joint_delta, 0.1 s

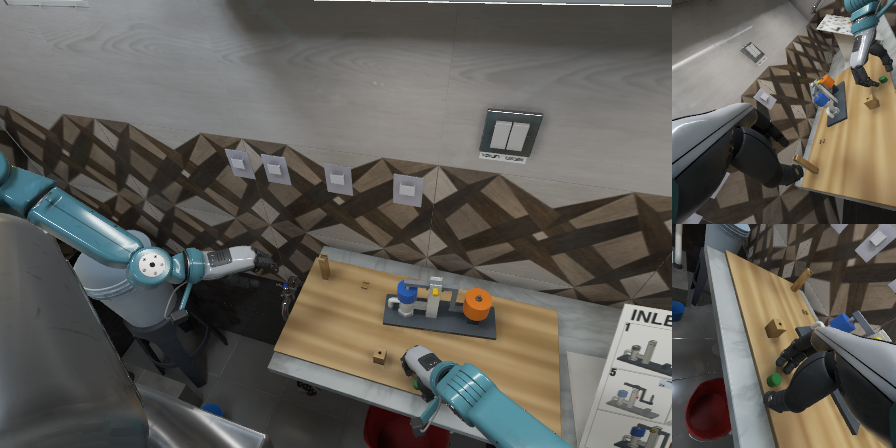R joints 49 73 -82 120 45 -32 23, 371 -259 33, 0 0 -100, 77 64 0, 39, tips 15 19 125, 24 74 126, 6 72 125. L joints 123 37 -147 134 164 39 -64, 427 82 199, 36 -22 -91, -57 71 -40, 20, tips 15 -23 124, 15 -72 126, 7 -43 74. Torso joints 389. Base. Camera 57 -273 848, 62 29 -73, 33 -94 -9

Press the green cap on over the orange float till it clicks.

R493496499493491506504488t500507500i500494500m500496500 L500500500500500500500501t500500500i500500500m500500500 B500500500
